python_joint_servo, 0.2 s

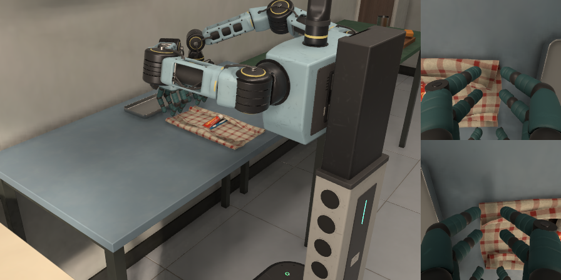R joints 106 6 -123 63 -60 71 44, 557 -43 49, 0 0 -100, -100 -6 0, 24, tips 19 -20 131, 19 20 131, -19 20 131, -19 -20 131. L joints 94 19 -101 71 -83 82 54, 552 82 48, 0 0 -100, 100 6 0, 24, tips 19 20 131, 19 -20 131, -19 -20 131, -19 20 131. Torso joints 649. Base. Camera -588 1058 715, 62 -63 -47, -72 -70 0
right.servo_j([1.848, 0.102, -2.152, 1.100, -1.052, 1.241, 0.768])
right.gripper.move(0.024)
right.move_thumb(0.019, -0.020, 0.131)
right.move_index(0.019, 0.020, 0.131)
right.move_middle(-0.019, 0.020, 0.131)
right.move_ring(-0.019, -0.020, 0.131)
left.servo_j([1.638, 0.329, -1.764, 1.235, -1.455, 1.432, 0.951])
left.gripper.move(0.024)
left.move_thumb(0.019, 0.020, 0.131)
left.move_index(0.019, -0.020, 0.131)
left.move_middle(-0.019, -0.020, 0.131)
left.move_ring(-0.019, 0.020, 0.131)
torso.move(0.649)
base.move(0.000, 0.000, 0.000)

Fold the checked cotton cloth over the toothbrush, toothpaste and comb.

right.servo_j([1.795, 0.083, -2.166, 1.063, -1.070, 1.208, 0.757])
left.servo_j([1.597, 0.326, -1.783, 1.232, -1.481, 1.388, 0.954])
